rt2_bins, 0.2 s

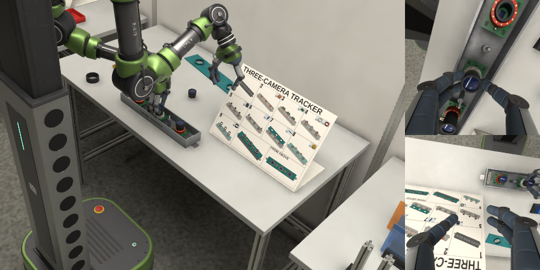R 444 -292 271, 0 0 -100, -22 97 0, 51, tips 0 -35 145, 12 34 146, -12 34 147. L 362 -42 61, -2 1 -100, 94 33 -2, 27, tips 0 22 145, 12 -22 147, -12 -22 146. Base. Camera -598 -1138 1123, 58 51 -63, 71 -70 8

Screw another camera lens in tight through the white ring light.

0 128 128 128 128 128 128 150 128 128 128 128 128 128 128 128 128 128 128 128 128 128 50 231 128 128 128 128 128 128 128 128 128 128 128 128
